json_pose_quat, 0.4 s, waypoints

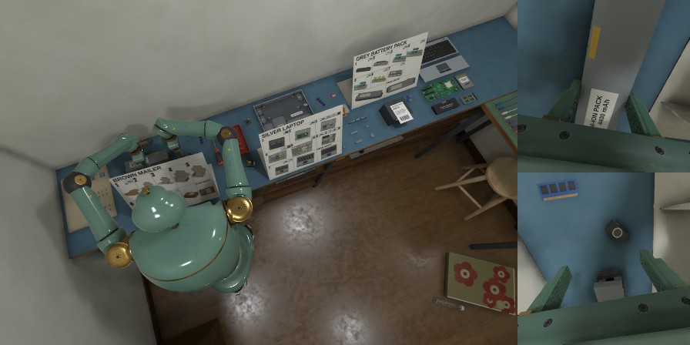R 554 -43 106, 0 0 -100, -100 0 0, 95. L 567 149 43, -9 -1 -100, -100 2 9, 59. Base. Camera -105 -274 1354, 29 -8 -95, -34 -94 -2
{"right": {"position": [0.554, -0.043, 0.106], "rotation": [0.002, 0.707, -0.707, 0.000], "gripper": 0.095}, "left": {"position": [0.567, 0.149, 0.043], "rotation": [0.034, 0.699, -0.714, -0.028], "gripper": 0.059}, "base": [0.000, 0.000, 0.000]}

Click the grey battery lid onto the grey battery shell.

{"left": {"position": [0.567, 0.150, 0.040], "gripper": 0.049}}
